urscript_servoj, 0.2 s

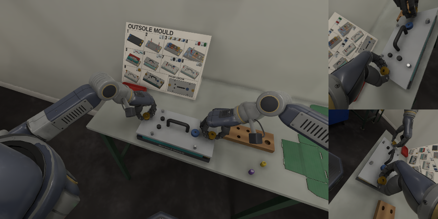R joints 36 80 -96 88 105 -55 -45, 460 -35 79, 0 -1 -100, 2 100 -1, 20, tips 16 29 124, 24 63 125, 7 66 125, -10 41 57, -22 41 52. L joints 75 61 -87 107 67 -64 -8, 461 235 79, 0 1 -100, -81 59 1, 22, tips 15 -28 124, 24 -65 126, 6 -64 125, -10 -41 57, -22 -41 52. Torso joints 568. Base. Camera 106 27 605, 60 22 -77, 34 -94 0
servoj([0.6246, 1.3937, -1.6780, 1.5386, 1.8295, -0.9584, -0.7818]) # right
rq_move(201) # right
set_thumb([0.016, 0.029, 0.124]) # right
set_index([0.024, 0.063, 0.125]) # right
set_middle([0.007, 0.066, 0.125]) # right
set_ring([-0.010, 0.041, 0.057]) # right
set_little([-0.022, 0.041, 0.052]) # right
servoj([1.3129, 1.0687, -1.5221, 1.8760, 1.1725, -1.1204, -0.1339]) # left
rq_move(197) # left
set_thumb([0.015, -0.028, 0.124]) # left
set_index([0.024, -0.065, 0.126]) # left
set_middle([0.006, -0.064, 0.125]) # left
set_ring([-0.010, -0.041, 0.057]) # left
set_little([-0.022, -0.041, 0.052]) # left
set_torso([0.568])
set_base([0.000, 0.000, 0.0000])

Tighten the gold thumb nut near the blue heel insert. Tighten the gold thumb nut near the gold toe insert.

servoj([0.6643, 1.4849, -1.7907, 1.6830, 1.6225, -0.7372, -0.2773]) # right
rq_move(240) # right
set_thumb([0.017, 0.050, 0.117]) # right
set_index([0.022, 0.055, 0.122]) # right
set_middle([0.006, 0.054, 0.120]) # right
set_little([-0.021, 0.041, 0.051]) # right
servoj([1.2653, 1.1099, -1.4833, 1.7383, 1.4619, -1.1648, -0.5778]) # left
rq_move(238) # left
set_thumb([0.016, -0.046, 0.119]) # left
set_index([0.022, -0.053, 0.122]) # left
set_middle([0.006, -0.056, 0.122]) # left
set_ring([-0.010, -0.043, 0.056]) # left
set_little([-0.021, -0.041, 0.051]) # left
set_base([0.000, 0.000, -0.0001])
